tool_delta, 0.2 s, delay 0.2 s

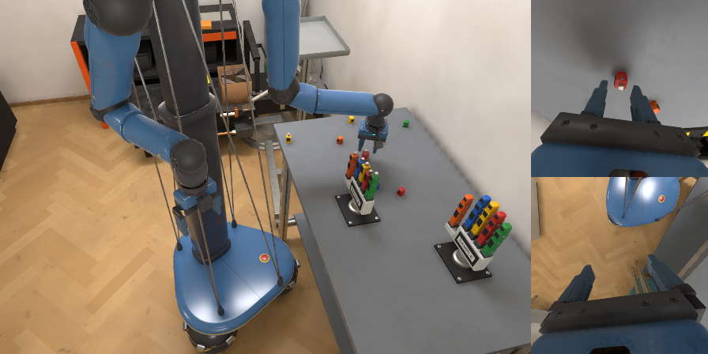R -163 781 604, 0 100 0, 73 0 68, 94. L 382 916 1041, 4 98 20, -98 0 22, 42. Base. Camera 1770, 1 72 70, 100 -1 0

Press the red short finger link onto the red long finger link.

R500500500 L506500530500500500491
